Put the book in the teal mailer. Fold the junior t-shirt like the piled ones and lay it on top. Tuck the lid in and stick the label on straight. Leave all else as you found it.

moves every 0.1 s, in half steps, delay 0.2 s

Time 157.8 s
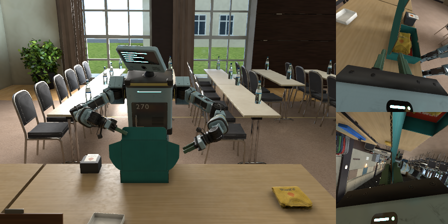C517 R443659653591537481498549587010e348651726 L527684649413550499499500600033e586645725

R501514504470500499500
R501516504473500500500
R501516504471502501500
R500516503473502500500
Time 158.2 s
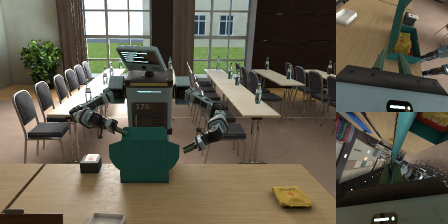C517 R443660655591531473499567575010e346654730 L527684649413550499499500600033e586645725

R501514502478500501500
R500514500484500502500e497508510
R500510500e496502505
Le502492499
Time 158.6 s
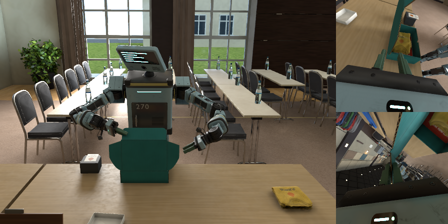C517 R443661656591526468499580561009e345657734 L527684649413550499499500600033e586645725

hold
hold
R502510499494500499500
R502512499487500499500
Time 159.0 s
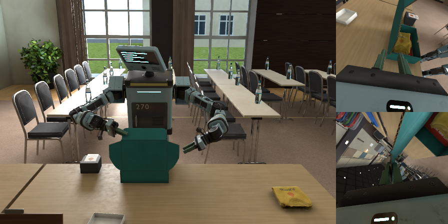C517 R443662656591525467499582557008e344657735 L527684649413550499499500600033e587644725

R503516500482500498500
R503516500477500499500
R502518503474500499500
R502516503473500500500
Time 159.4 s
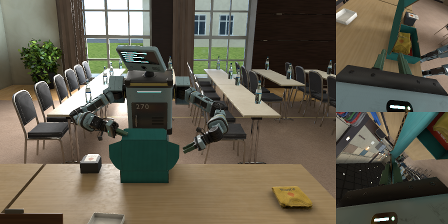C517 R443663656591521465499587550008e345660736 L527684649413550499499500600033e587644725

R501516502473500500500
R503516500474500499500
R503518500474500499500
R503518500473500500500
